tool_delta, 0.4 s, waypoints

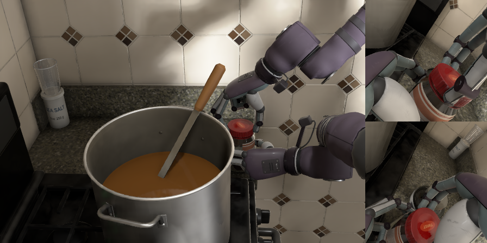R 109 634 882, 0 100 -2, -97 0 25, 54, tips 8 9 139, 25 74 140, 7 81 141, -9 36 58, -23 35 52. L 107 694 890, -37 35 86, 92 1 39, 63, tips 13 -4 140, 25 -80 141, 7 -83 141, -9 -36 58, -23 -36 52. Camera 1668, -3 57 82, 100 5 0

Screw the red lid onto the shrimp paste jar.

R498500500500500484485t513538492i496480495m499477493r500500500l500500500 L500499500502500498486t506461492i496523494m499522495r500501500l500501500
